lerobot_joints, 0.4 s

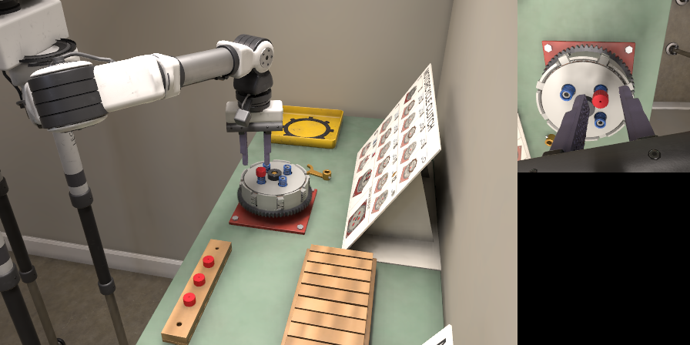R joints 54 111 -86 120 -70 83 142, 645 64 154, 0 0 -100, -97 -24 0, 34. Torso joints 642. Base. Camera 895 -813 685, -23 82 -53, 97 25 -3
{"j1.pos": 53.6, "j2.pos": 110.7, "j3.pos": -86.5, "j4.pos": 120.0, "j5.pos": -70.4, "j6.pos": 82.8, "j7.pos": 141.8, "grip.pos": 31, "t1.pos": 642.1, "forward.pos": 0.0, "left.pos": 0.0, "turn_left.pos": 0.0}

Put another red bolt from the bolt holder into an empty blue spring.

{"j1.pos": 67.8, "j2.pos": 103.6, "j3.pos": -81.5, "j4.pos": 124.8, "j5.pos": -74.0, "j6.pos": 89.1, "j7.pos": 93.7, "grip.pos": 35, "t1.pos": 642.4, "forward.pos": 0.0, "left.pos": 0.0, "turn_left.pos": 0.0}
